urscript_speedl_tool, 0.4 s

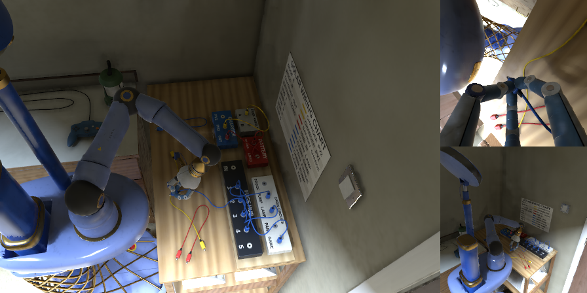R -115 1219 617, -49 86 -11, 85 51 13, 5, tips 0 -7 142, 12 3 144, -12 3 144. Base. Camera 2098, 3 83 56, 100 -4 0

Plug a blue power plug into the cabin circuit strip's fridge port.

speedl(in_tool([0.138, 0.065, -0.041, -1.18, 0.01, 0.13]), a=5)
rq_move(252)
set_thumb([0.000, 0.000, 0.000])
set_index([0.000, 0.000, 0.000])
set_middle([0.000, 0.000, 0.000])
set_base([0.000, 0.000, 0.000])
